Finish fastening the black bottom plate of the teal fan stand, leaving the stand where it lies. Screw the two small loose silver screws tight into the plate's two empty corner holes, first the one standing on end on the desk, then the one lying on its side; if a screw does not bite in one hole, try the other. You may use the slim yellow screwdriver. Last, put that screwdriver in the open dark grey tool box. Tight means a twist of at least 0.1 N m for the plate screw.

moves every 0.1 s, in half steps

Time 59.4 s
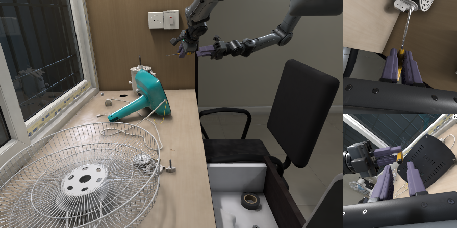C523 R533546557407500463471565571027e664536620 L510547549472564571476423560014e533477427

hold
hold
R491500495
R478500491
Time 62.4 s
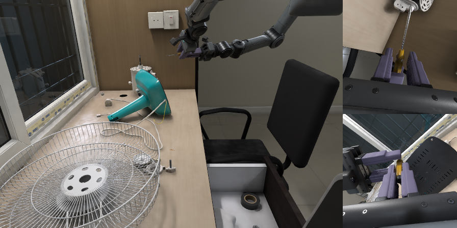C523 R517546551407500463471564571012e649538612 L510547549472564571476423560032e533477427

hold
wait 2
L503494493500500500540
L507486483500500500540
R500500500 L510476472500500500540
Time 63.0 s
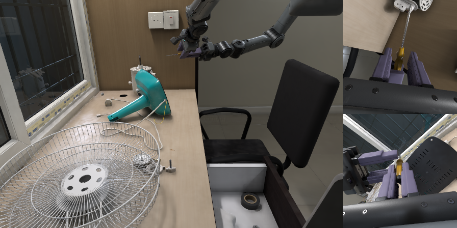C523 R517546551407500463471564571012e649538612 L511545548472564571476423560032e534477425

L509470466498502502540
L495478470494508511540
R496500503 L479494479487514518540
R488504516510498496500 L462506490480522527529
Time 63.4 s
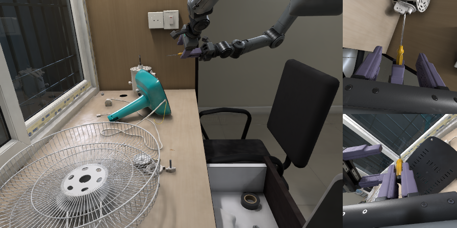C523 R517546551407500463471564571012e648538612 L511541542471565570483425563064e537474420

R476510530521496495500 L449514496477528532500
R461516549533492493500 L441520499475530532500
R450522558543490489500 L439520497473532533500
R448522567547490489500 L435522496472534531500e481492531
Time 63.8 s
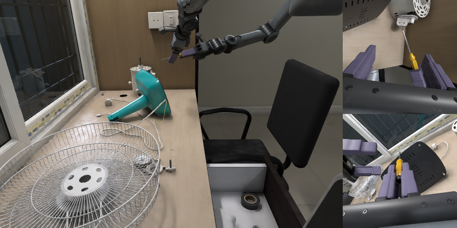C523 R509550560410514460470547583012e641530619 L498545540469571563519440578086e533473425

R449522563545490489500 L433524496474534528500e480488538
R450522542535492491500 L429524497475538524500
R452520518521496493500 L424526496477542520500
R455520495510498496500 L418528495480544517500
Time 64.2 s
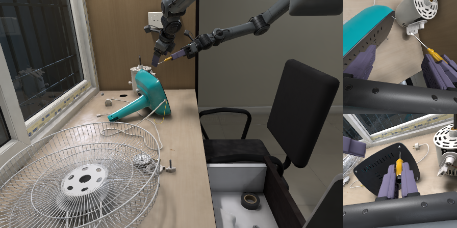C523 R498555570413530460468526591012e629520622 L482551540473577557552462576086e528471434

R457516484 L416530495486546512500
R467512483 L413530499493548507500
R478508487 L415528501501548504500e477506589
R489504496 L431522501504540501500e483510588
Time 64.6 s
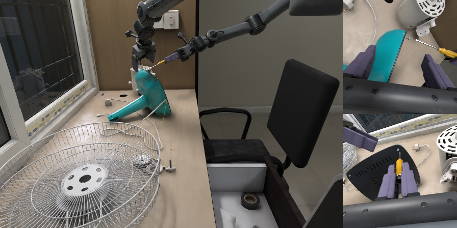C523 R490557566414531460467525591012e621519615 L463558539490579560579469554086e523472451

L449514500506528501500e491514572
R500500500 L475508498e494512537
L491502497500502500500
L498500498500500500500
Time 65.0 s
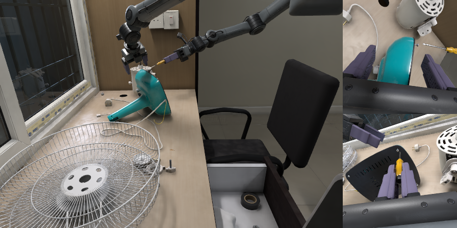C523 R490557566414531461467525591012e621519615 L456559539498578563585468542086e522475461

hold
hold
L504508499
L506516501
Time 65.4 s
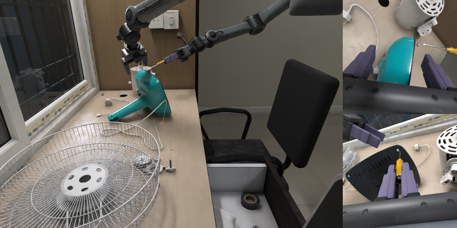C523 R490558566414531461467525591012e621519615 L456559539498578563585468542086e522475461

L510526500502500502500
L512532502
L514534502502498502500
L515532504504498501500
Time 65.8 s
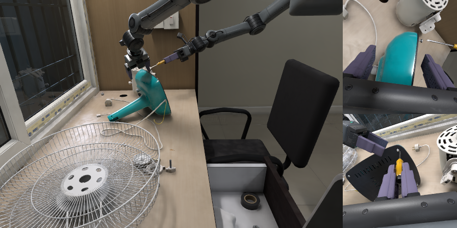C523 R490558566414531461467525591012e621519615 L459566539497577564585469542086e523479459

L510526500
L506520499
hold
L502502502
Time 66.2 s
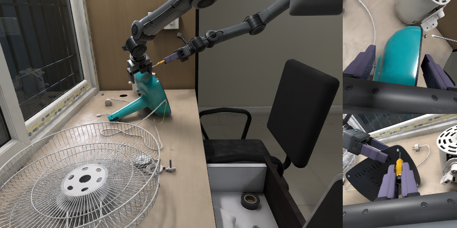C523 R490558566414531461467525591012e621519615 L461571540497576565585468542086e523481459

L500500500
hold
L500500500502500500460
L500500500500500500460
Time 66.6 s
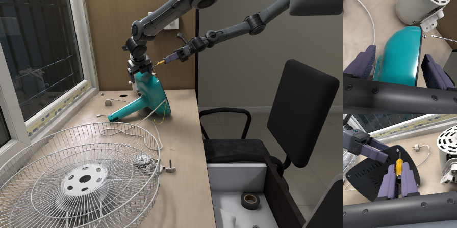C523 R490558566414531461467525591012e621519615 L461571540497575566585468542086e523482459

L500500500500500500460
hold
L500500500500500500460
L500500500500500500460
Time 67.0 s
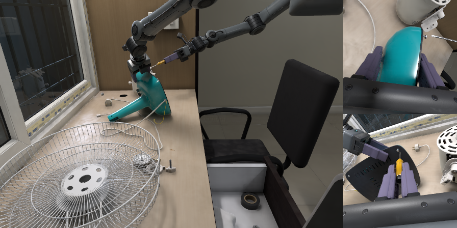C523 R490558566414531461467525591012e621519615 L461571540496576565585468542063e523482459

L500498500500500500460
L500498500500500500460
hold
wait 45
L500504500
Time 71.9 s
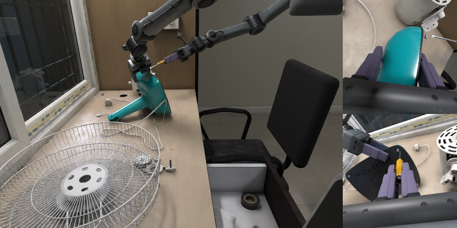C523 R490558566414531461467525591012e621519615 L461571540496576565585469542063e523481458

L500510500
L502514500
L504516497
L505516493
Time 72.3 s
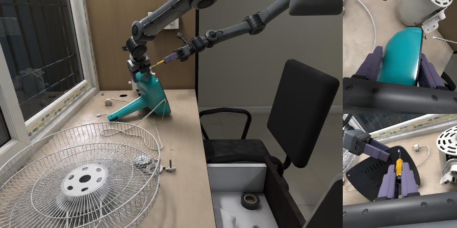C523 R489557567414531461467525591012e621519615 L460571541495576565585469543063e523482459

hold
L507516493
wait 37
R501502496502500498500
R499504492
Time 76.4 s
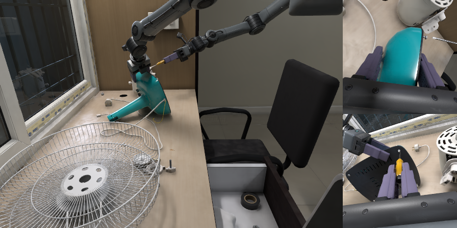C523 R489557566414532461468524591012e621519615 L460571541495576565585469543063e523482459

R496504490
R497504494
R497502496
R498502498
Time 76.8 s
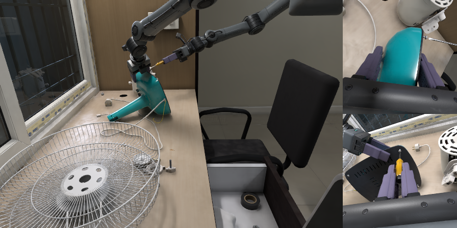C523 R488558565414532461468524591012e619519613 L460571541495576565585469543063e523482459

R497504496
R495504497
R495504495
R495504495 L507516493
